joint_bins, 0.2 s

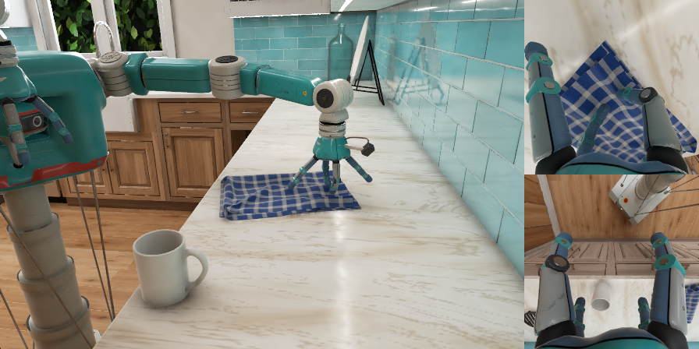R joints 106 28 -69 84 107 -97 -10, 418 1 233, 0 0 -100, 0 100 0, 126, tips 0 -73 123, 72 0 123, 0 72 123, -72 0 123. L joints 72 61 -76 33 -81 84 -43, 547 587 43, -1 0 -100, 88 -47 -1, 18, tips 0 18 122, 95 0 110, 0 -13 120, -93 0 111. Torso joints 478. Camera 1141 -23 401, -77 53 -36, 58 81 -3

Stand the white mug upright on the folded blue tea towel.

128 128 128 128 128 128 128 255 128 128 128 128 128 128 128 128 128 128 128 128 131 135 128 138 128 131 158 63 128 128 128 128 128 128 128 128 128 128 128 128 128
